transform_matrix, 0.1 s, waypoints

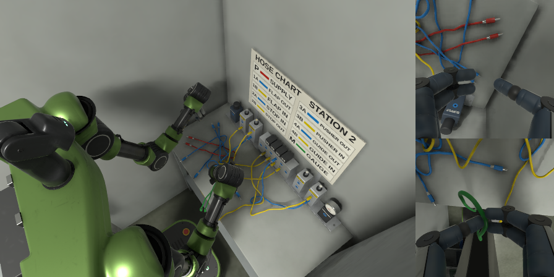R 404 13 171, 0 0 -100, 20 -98 0, 0, tips 0 -9 130, 12 8 131, -12 8 132. L 515 400 182, 0 0 -100, -26 97 0, 24, tips 0 21 130, 12 -20 131, -12 -20 131. Base. Camera 212 -380 1277, 22 48 -85, 83 -54 -10
right matrix: 0.980 0.201 0.002 0.404 0.201 -0.980 -0.001 0.013 0.001 0.001 -1.000 0.171; gripper: 0.000; thumb: 0.000 -0.009 0.130; index: 0.012 0.008 0.131; middle: -0.012 0.008 0.132
left matrix: -0.966 -0.259 -0.001 0.515 -0.259 0.966 -0.003 0.400 0.001 -0.002 -1.000 0.182; gripper: 0.024; thumb: 0.000 0.021 0.130; index: 0.012 -0.020 0.131; middle: -0.012 -0.020 0.131
base: 0.000 0.000 0.000

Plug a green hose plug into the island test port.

right matrix: 0.979 0.203 0.000 0.404 0.203 -0.979 -0.002 0.013 -0.001 0.002 -1.000 0.172; thumb: 0.000 0.000 0.125; index: 0.012 0.003 0.129; middle: -0.012 0.001 0.128
left matrix: -0.969 -0.247 -0.001 0.514 -0.247 0.969 0.000 0.400 0.001 0.000 -1.000 0.181; gripper: 0.023; thumb: 0.000 0.020 0.129; index: 0.012 -0.019 0.131; middle: -0.012 -0.019 0.131
base: 0.000 0.000 0.001
